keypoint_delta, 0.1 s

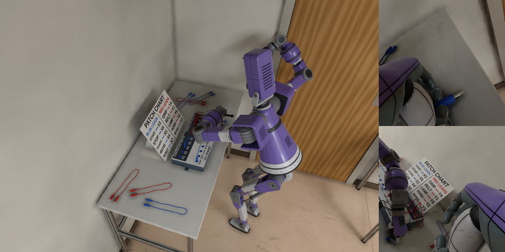R 459 1047 1654, -26 96 -8, -92 -27 -28, 10, tips 17 29 106, 18 65 108, 6 43 74, -10 40 66. L 251 1469 1536, 4 100 -1, -18 0 -98, 1, tips 18 -34 106, 19 -56 107, 7 -44 72, -10 -40 64. Base. Camera 1466, 0 70 71, 100 1 0

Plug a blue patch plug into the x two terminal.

R500500500504501501495499499t500500500i500501500m500500500r500500499 L500500500501500505499500496t500492497i501508497m500500497r500500497 B500500500
